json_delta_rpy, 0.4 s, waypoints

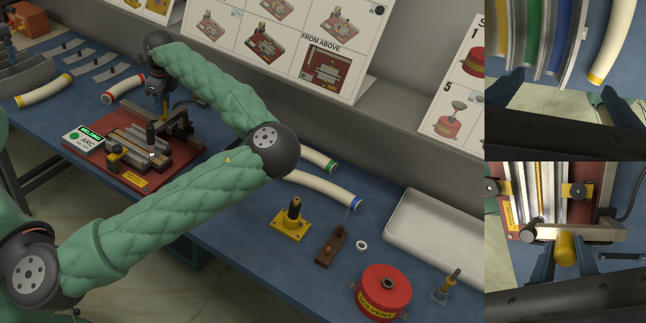R 631 -19 203, 0 0 -100, 95 31 0, 28. L 507 652 167, 0 0 -100, 0 -100 0, 110. Camera -112 -808 992, 62 40 -68, 60 -79 8

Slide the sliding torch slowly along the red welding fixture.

{"right": {"position": {"x": 0.9, "y": -3.3, "z": -0.3}, "rotation": {"roll": -0.3, "pitch": 0.0, "yaw": 0.0}, "grip": 0.20}, "left": {"position": {"x": 0.1, "y": 0.0, "z": -0.1}, "rotation": {"roll": 0.1, "pitch": 0.0, "yaw": 0.0}}}
